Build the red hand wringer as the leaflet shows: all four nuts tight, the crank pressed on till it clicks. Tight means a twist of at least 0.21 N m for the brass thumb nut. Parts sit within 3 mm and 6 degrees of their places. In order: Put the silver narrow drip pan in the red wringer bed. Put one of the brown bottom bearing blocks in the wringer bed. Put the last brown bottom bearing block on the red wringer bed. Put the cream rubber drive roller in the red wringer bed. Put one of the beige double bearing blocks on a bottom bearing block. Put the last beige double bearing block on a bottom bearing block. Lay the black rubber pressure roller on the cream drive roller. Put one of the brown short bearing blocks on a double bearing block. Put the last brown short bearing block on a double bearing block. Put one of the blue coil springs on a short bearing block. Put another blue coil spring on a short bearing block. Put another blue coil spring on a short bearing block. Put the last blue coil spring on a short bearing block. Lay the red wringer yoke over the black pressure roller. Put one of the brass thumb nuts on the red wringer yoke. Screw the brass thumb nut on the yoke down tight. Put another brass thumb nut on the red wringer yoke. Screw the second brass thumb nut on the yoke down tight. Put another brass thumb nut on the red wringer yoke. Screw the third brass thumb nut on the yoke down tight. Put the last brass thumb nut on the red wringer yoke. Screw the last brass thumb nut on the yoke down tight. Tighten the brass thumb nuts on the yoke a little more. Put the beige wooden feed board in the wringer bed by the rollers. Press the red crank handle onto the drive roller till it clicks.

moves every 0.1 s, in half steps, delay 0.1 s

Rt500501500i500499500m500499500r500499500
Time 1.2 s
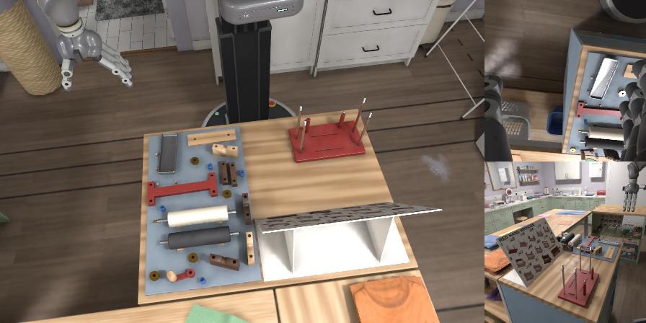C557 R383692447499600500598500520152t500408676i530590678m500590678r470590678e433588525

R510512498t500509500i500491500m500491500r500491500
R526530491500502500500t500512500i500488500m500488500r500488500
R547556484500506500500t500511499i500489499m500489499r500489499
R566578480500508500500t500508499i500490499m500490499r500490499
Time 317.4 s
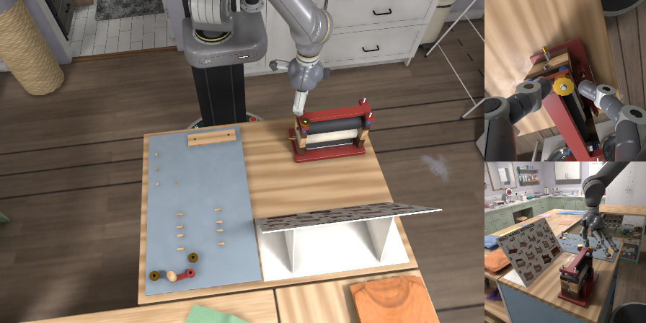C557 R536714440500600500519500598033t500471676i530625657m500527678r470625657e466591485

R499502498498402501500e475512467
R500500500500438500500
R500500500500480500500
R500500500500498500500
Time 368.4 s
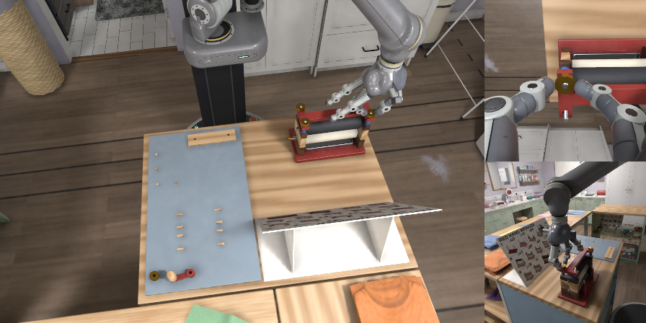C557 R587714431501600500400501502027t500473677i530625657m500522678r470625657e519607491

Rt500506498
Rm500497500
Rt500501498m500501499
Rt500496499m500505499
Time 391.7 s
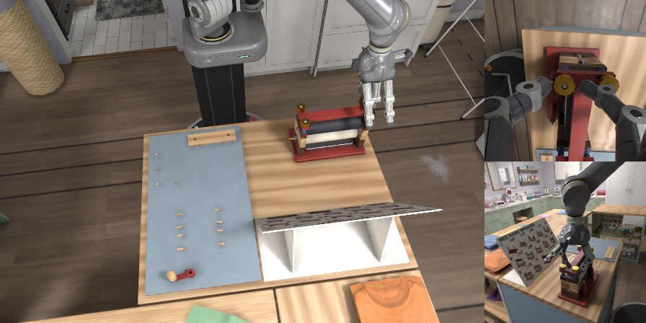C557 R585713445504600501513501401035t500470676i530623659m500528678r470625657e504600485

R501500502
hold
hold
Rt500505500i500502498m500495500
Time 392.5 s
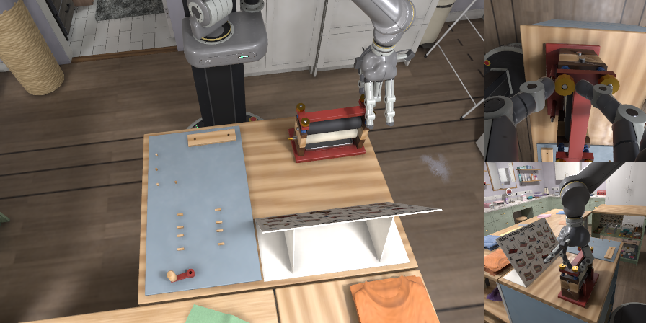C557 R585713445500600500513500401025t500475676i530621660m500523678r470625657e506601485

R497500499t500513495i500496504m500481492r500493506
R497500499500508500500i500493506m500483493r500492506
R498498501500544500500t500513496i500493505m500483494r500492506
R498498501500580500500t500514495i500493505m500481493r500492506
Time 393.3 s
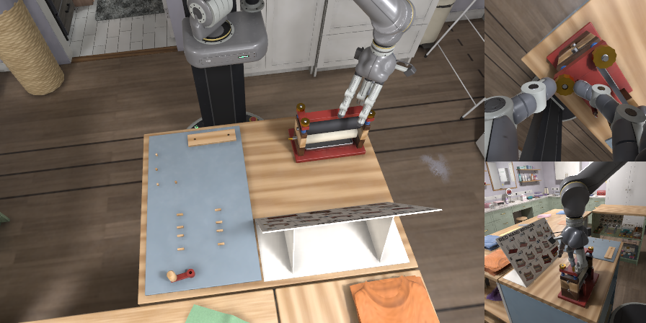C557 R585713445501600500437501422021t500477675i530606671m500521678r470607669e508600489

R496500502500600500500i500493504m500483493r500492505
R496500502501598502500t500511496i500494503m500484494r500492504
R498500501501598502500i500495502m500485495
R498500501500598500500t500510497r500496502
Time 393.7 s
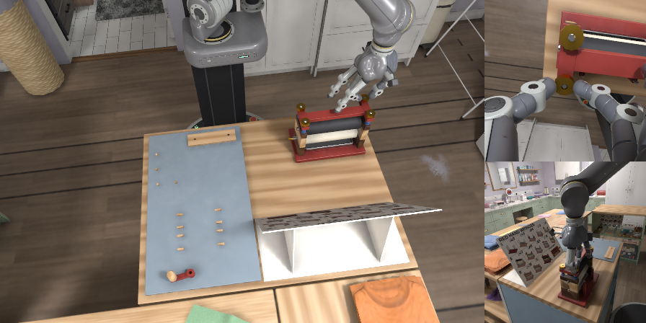C557 R585713446501600500401501488021t500476676i530598675m500520677r470598675e510600493

R499500503500598500500i500497501
R499500503500590500500m500486495r500498501
R499500503500556500500t500510497m500487495e502500506
Rt500509497m500488496
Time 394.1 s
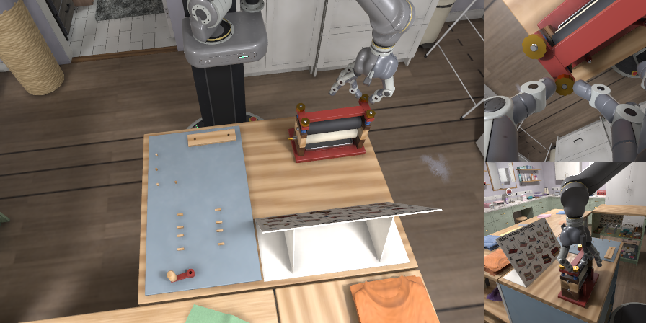C557 R585713446501600500416501554021t500476676i530595676m500520678r470595676e513600497

Rm500489496
Rt500508497
R499500503t500506498m500492497
Rt500502499m500497499
Rt500499500m500501500
Rt500498500m500502500
Rt500497500m500504500
Rt500496500m500505500
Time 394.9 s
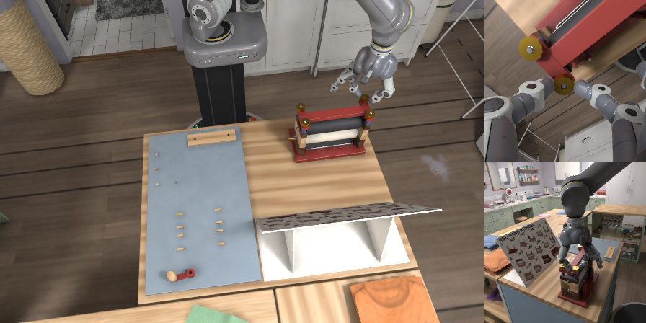C557 R585713446501600500418501557025t500474676i530595676m500522678r470594677e512600497

hold
Rt500499500i500506497r500506497
R499500498500494500500i500516491r500517491
R499500498500458500500i500517491m500501500r500520489
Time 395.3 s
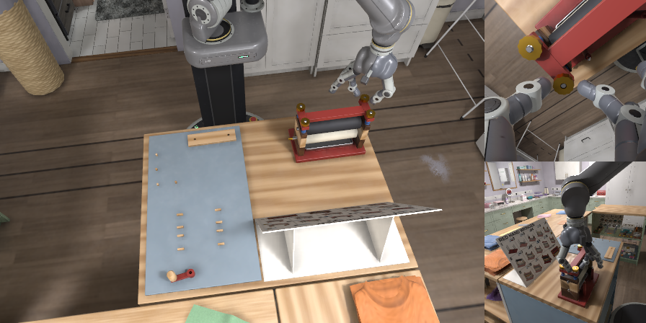C557 R585713447501600500418501557033t500470676i530596676m500526678r470595676e513600497

R499500498500418500500i500516490r500518489
R499500498500402500500i500513490r500512491
R499500498500400500500i500512491
R499500498500400500500r500505496
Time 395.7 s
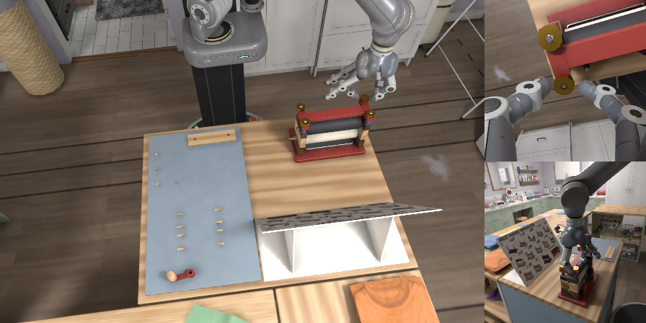C557 R585713446501600500400501508033t500470676i530616664m500527678r470617664e511600494

R499500498500400500500i500504496r500505496
R500500500500400500500i500501499r500505496
R500500500500400500500i500501499
R500500500500400500500
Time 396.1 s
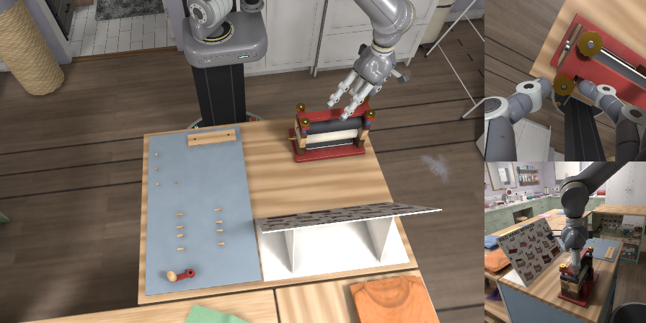C557 R585713445500600500424500435033t500470676i530622660m500527678r470622659e509600490

R500500500500400500500
R500500500500400500500r500501499
R501498502500400500500
R500498500500400500500
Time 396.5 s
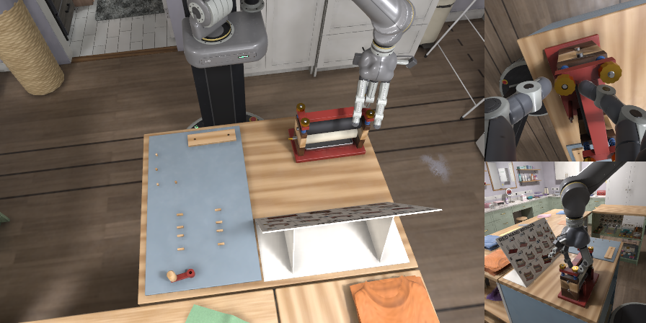C557 R585713445500600500502500400033t500470676i530623659m500527678r470624657e506601485

R500498500500400500500
R501500502500400500500
R501500502500400500500
R500500500500400500500
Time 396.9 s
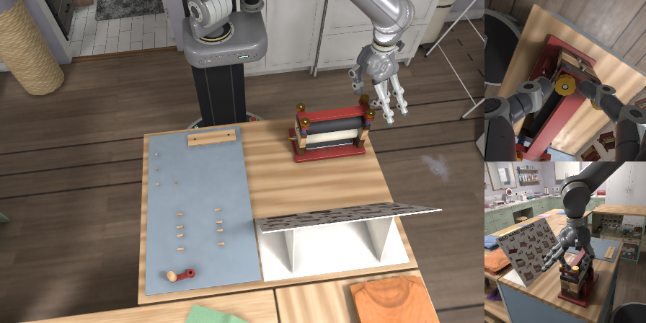C557 R586713445500600500572500431033t500470676i530623659m500527678r470625657e503601481

R500500500501400502500
R498500501501402502500
R500500500500402500500
R498498501500400500500
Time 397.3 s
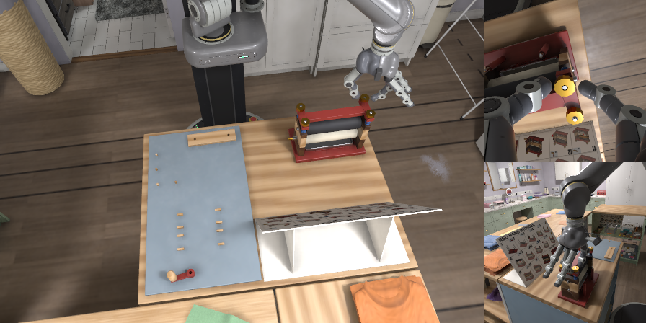C557 R586713445499600500600501492033t500470676i530623658m500527678r470625657e502602478

R498498501500400500500e486510473
R500500500500400500500
R500500500500400500500
R500500500500400500500
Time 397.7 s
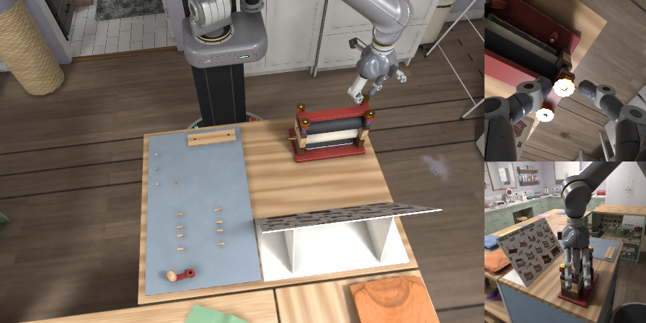C557 R586713446500600500576500565033t500470676i530623658m500527678r470625657e499604472

R498500501500400500500
R498500501500400500500
R498500501500402500500
R499500498500402500500
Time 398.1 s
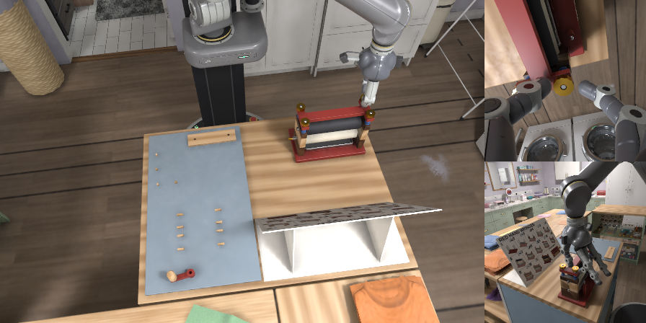C557 R586713446500600500508500600033t500470676i530623658m500527678r470625657e496606468

R499500498500400500500
R499500498498412501500e491518469
R500500500498452501500
hold
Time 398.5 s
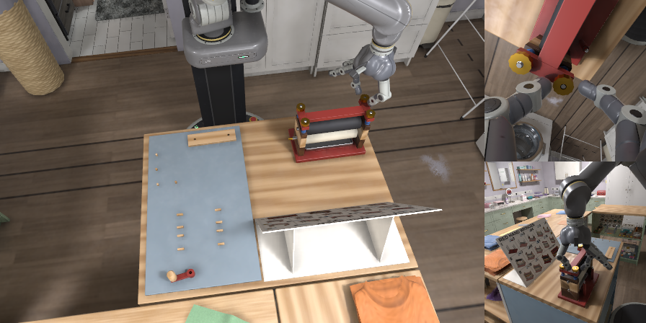C557 R585713446500600499439501579033t500470676i530623658m500527678r470625657e494609462

hold
hold
Rt500505500m500495500
hold
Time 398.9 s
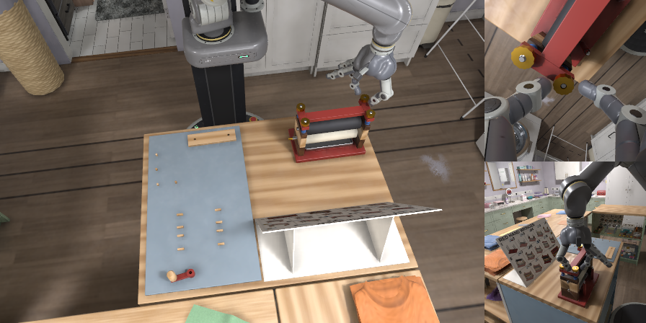C557 R585713446500600499435501576033t500470676i530623658m500527678r470625657e494610461

Rt500505500
Rt500503499i500501499m500496499r500499501
Rt500510496i500498501m500486495r500495504
Rt500516494i500494505m500477491r500493506
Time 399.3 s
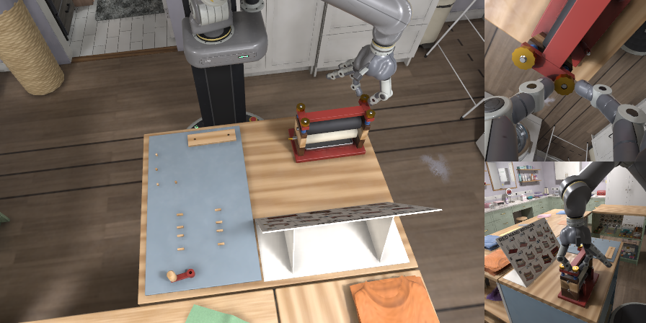C557 R585713446500600499435501576025t500474676i530623659m500522678r470624657e494610461

R498500501500512500500t500516494i500492506r500493506
R500500500502552499500t500517494i500493505m500478491r500492506
R502500499502586499500i500496503r500492506
R501500502500600500500t500518494i500499501m500477491r500492506
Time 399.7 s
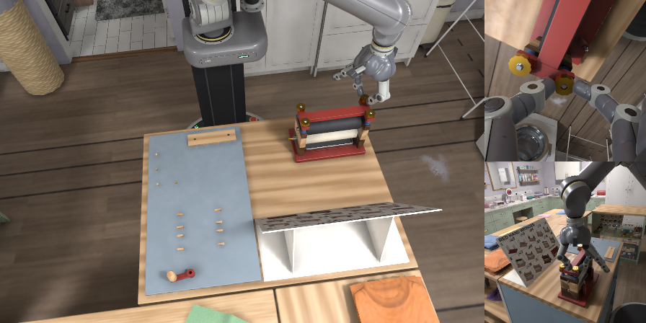C557 R586713446501600500458500591021t500476675i530608670m500520677r470615665e494609462

R501500502500602500500t500516494m500478491r500492505
R500502500500600500500r500492505
R500502500500600500500t500515495i500499500m500480492
R501500502500600500500r500494503
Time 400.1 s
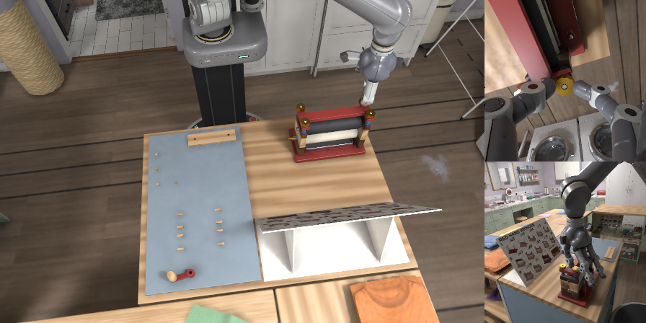C557 R586713446500600499534501594021t500476675i530609670m500520677r470605671e496606467

R501500502500600500500t500514495i500499500
R500500500500600500500i500495503m500481492r500495502
R500502500502600499500i500493504r500495502
R500502500502600499500m500481493r500495502
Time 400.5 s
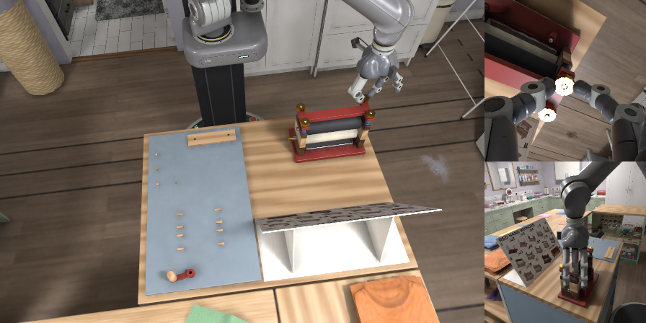C557 R586713445500600500594500534021t500476675i530603673m500520677r470598675e500604474

R500500500500600500500e509496516
R500502500500600500500i500497501
R500502500500600500500
R500500500500600500500i500497501
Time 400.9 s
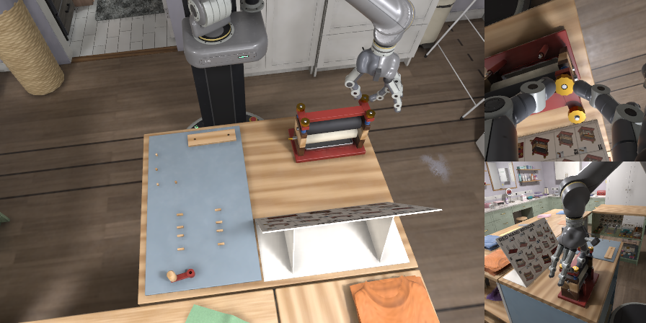C557 R586713445500600500594500466021t500476675i530599675m500520677r470595676e501603476

R500500500500600500500i500496501m500482493
R500500500500600500500
R500500500500600500500
R498500501499600498500
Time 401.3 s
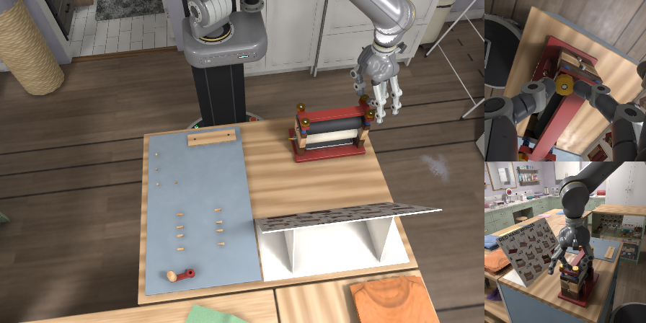C557 R586713445500600501543501410021t500476675i530594676m500520677r470595676e504602481

R499502503499600498500
R498502501500600500500
R500502500500600500500
R500502500500600500500
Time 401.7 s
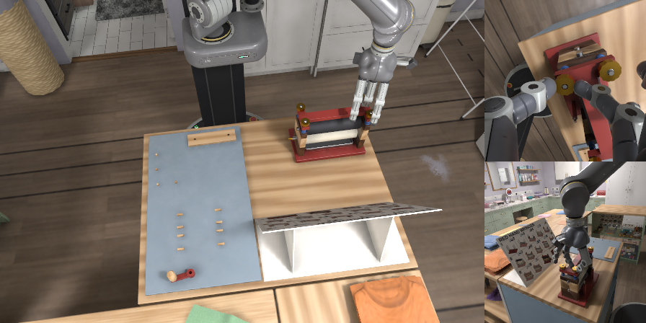C557 R585713445501600501467501406021t500476675i530594676m500521677r470595676e506601486

R497500499500602500500t500513496m500480492
R500502500500600500500
R500502500500600500500
R500502500500600500500
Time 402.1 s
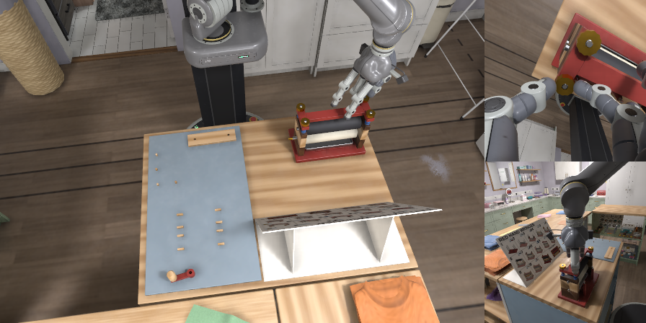C557 R585713446501600500410501457021t500476675i530594676m500521677r470595676e509600490

R500502500500600500500
R500502500501602502500t500512496m500482493
R500502500501604502500e510502513
R500502500500580500500t500511496
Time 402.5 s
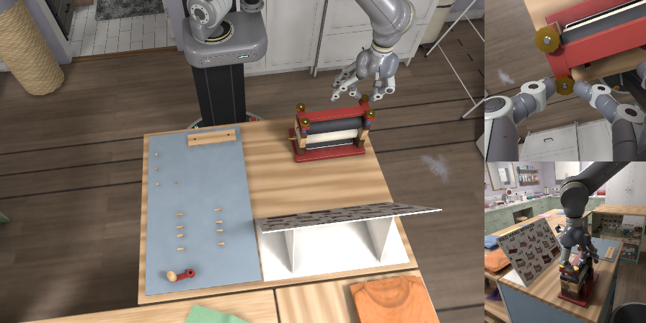C557 R585713446501600500406500534021t500476675i530594676m500521677r470595676e512600494

R498502501500536500500m500483493
hold
R500502500498500501500
Rt500512496m500482493
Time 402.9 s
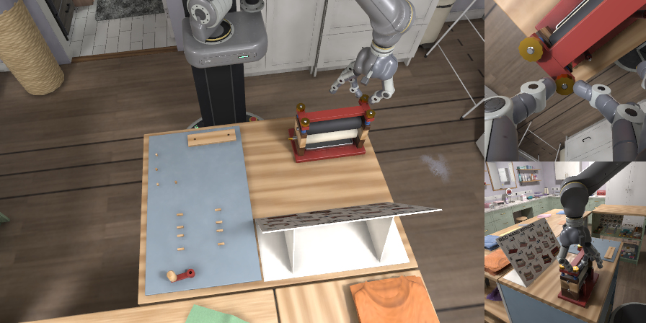C557 R585713446501600500418501557021t500476675i530594676m500521677r470595676e512600496

Rt500513495m500480492
R500502500t500507498m500490497
Rt500499500m500500501
Rt500498500m500501500
Rt500497500m500502500
Rt500497500m500503499
Rt500497500i500502499m500503500r500502499
